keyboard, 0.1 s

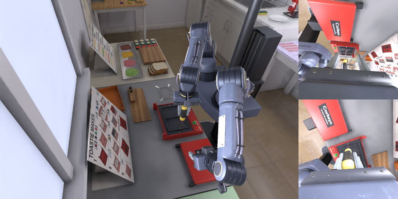R 162 676 619, 1 100 -1, -100 1 5, 29. L 197 684 403, -15 71 69, -98 0 -21, 56. Base. Camera 1691, -1 69 73, 100 1 0

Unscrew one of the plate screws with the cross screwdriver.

R> q2 x29
